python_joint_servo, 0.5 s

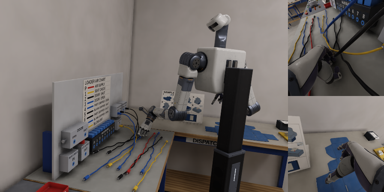R joints -16 23 18 130 -5 -93 83, 391 -460 228, 36 4 -93, 10 -99 0, 72, tips 15 -12 123, 15 105 124, 6 43 74, -10 40 66, -22 39 60. L joints 9 0 -9 74 -37 -101 149, 441 312 5, 27 26 -93, 70 -72 0, 9, tips 17 -30 106, 18 -64 107, 6 -43 74, -10 -40 66, -21 -39 59. Torso joints 936. Base. Camera -927 1199 574, 82 -55 -16, -54 -84 7
right.servo_j([-0.272, 0.403, 0.322, 2.265, -0.093, -1.625, 1.449])
right.gripper.move(0.072)
right.move_thumb(0.015, -0.012, 0.123)
right.move_index(0.015, 0.105, 0.124)
right.move_middle(0.006, 0.043, 0.074)
right.move_ring(-0.010, 0.040, 0.066)
right.move_little(-0.022, 0.039, 0.060)
left.servo_j([0.148, 0.002, -0.155, 1.289, -0.639, -1.767, 2.599])
left.gripper.move(0.009)
left.move_thumb(0.017, -0.030, 0.106)
left.move_index(0.018, -0.064, 0.107)
left.move_middle(0.006, -0.043, 0.074)
left.move_ring(-0.010, -0.040, 0.066)
left.move_little(-0.021, -0.039, 0.059)
torso.move(0.936)
base.move(0.000, 0.000, 0.000)

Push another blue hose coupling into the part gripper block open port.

right.servo_j([-0.272, 0.403, 0.323, 2.266, -0.092, -1.626, 1.449])
right.move_index(0.015, 0.106, 0.124)
left.servo_j([0.085, -0.017, -0.167, 1.336, -0.660, -1.766, 2.624])
left.gripper.move(0.008)
left.move_index(0.018, -0.064, 0.108)
left.move_middle(0.006, -0.044, 0.074)
left.move_little(-0.021, -0.040, 0.059)
